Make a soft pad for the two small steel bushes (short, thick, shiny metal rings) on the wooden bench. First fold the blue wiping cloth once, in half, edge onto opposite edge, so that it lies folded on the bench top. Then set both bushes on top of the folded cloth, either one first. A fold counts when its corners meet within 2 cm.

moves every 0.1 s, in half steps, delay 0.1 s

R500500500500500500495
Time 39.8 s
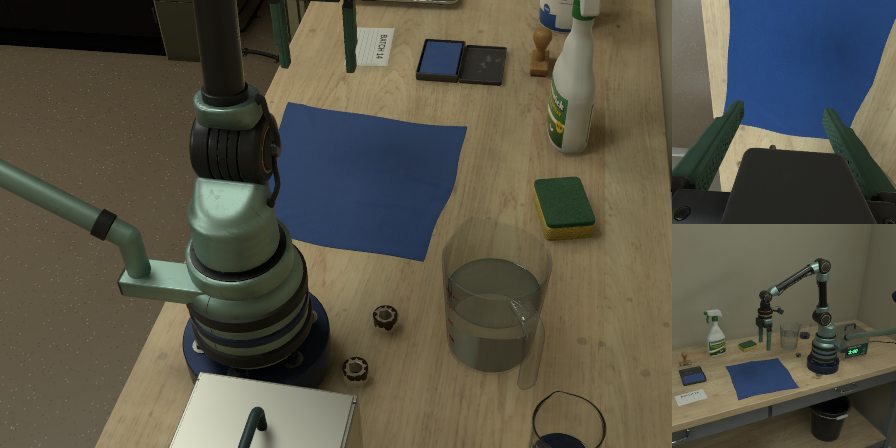C543 R483657500500600499597500478080

R505506491500496500500
R516518478500490500486
R528532461500482500500
R536544446500476500490
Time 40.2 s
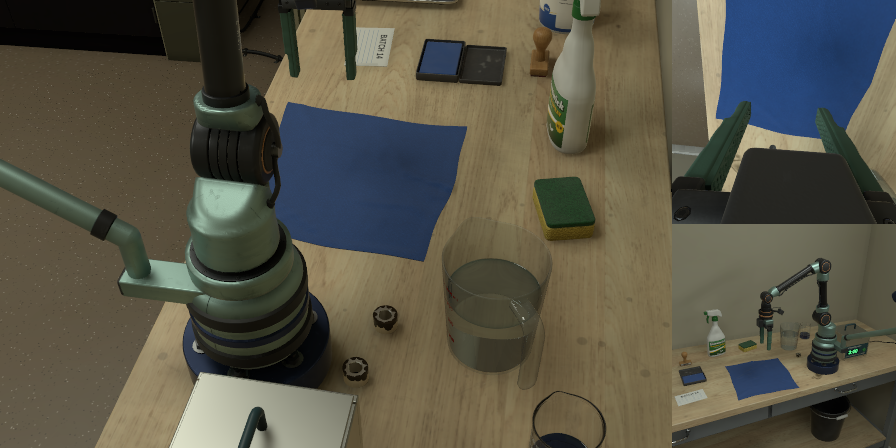C543 R485660497500600499599500483066

R545552434500472500500
R549556429500468500490
R547556427500468500500
R547556427498468501490
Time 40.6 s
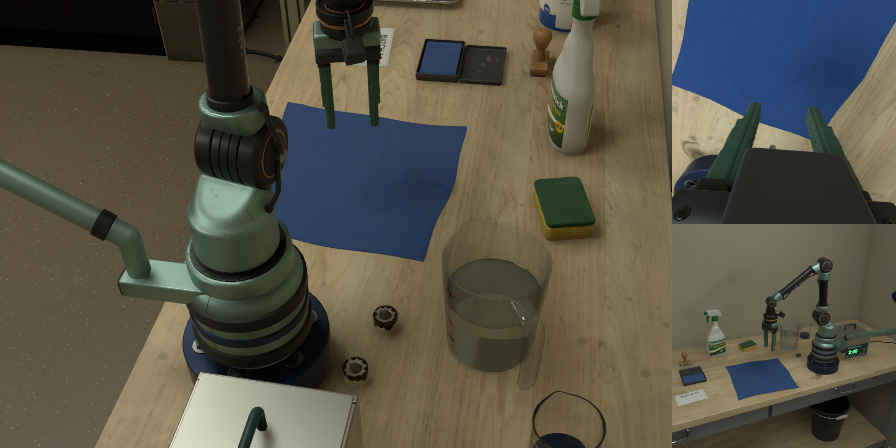C543 R495671482500600500600500505046

R549558426498468501500
R549558426500466500492
R547556430500468500500
R543552435500470500496
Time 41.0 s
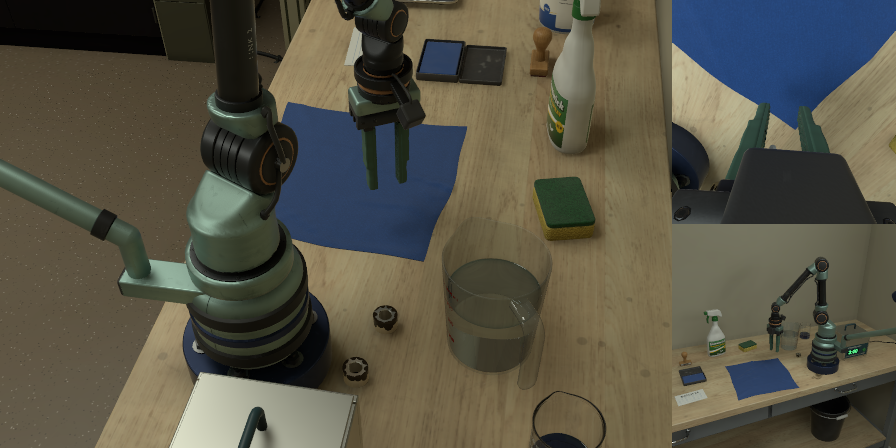C543 R505684466499600499596501529028

R535542447500476500500
R526530462500484500500
R517516479500490500500
R507506492
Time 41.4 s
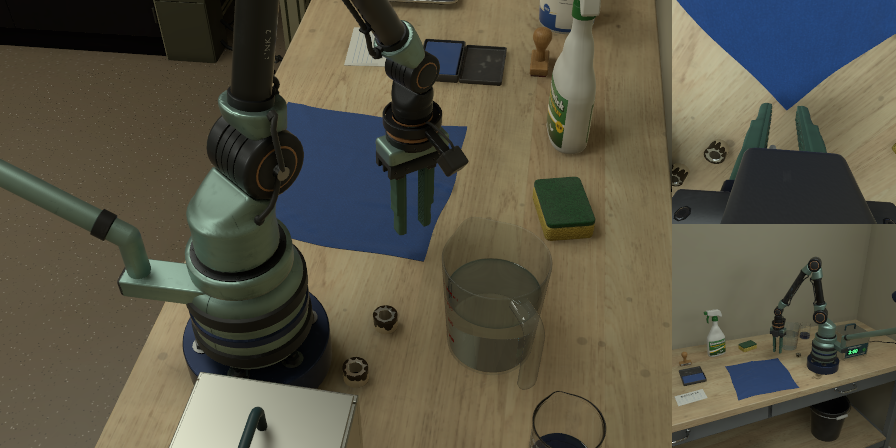C543 R512692456499600499590501544024

hold
hold
R500504503
R501522504
R502538506502498499500
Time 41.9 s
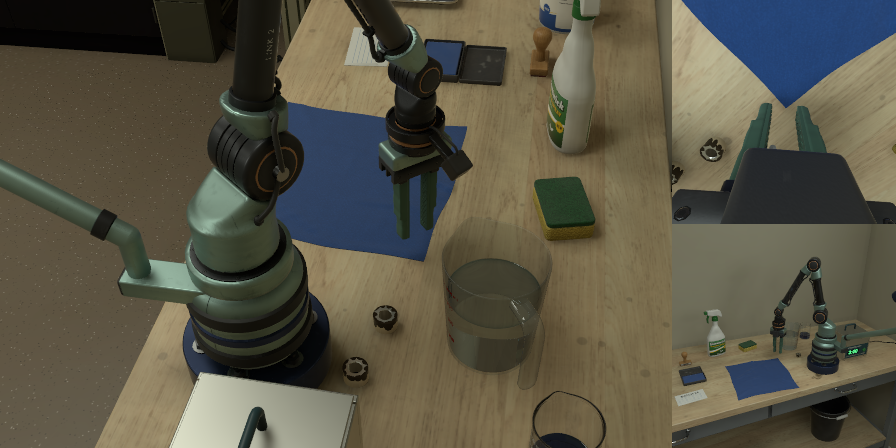C543 R512693455499600499589501545024

R501540504
R501536504
R502528503
R501518502
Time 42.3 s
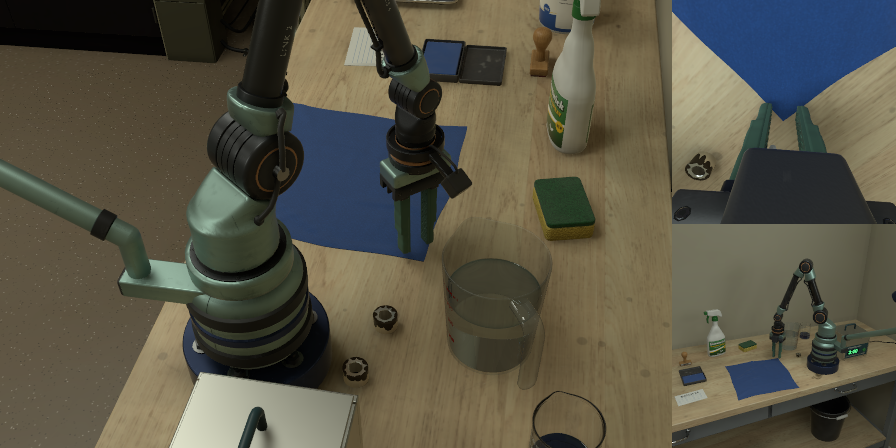C543 R513701457500600500589501546024

R500508500502500499500
R500504500
R500504500
R500504500
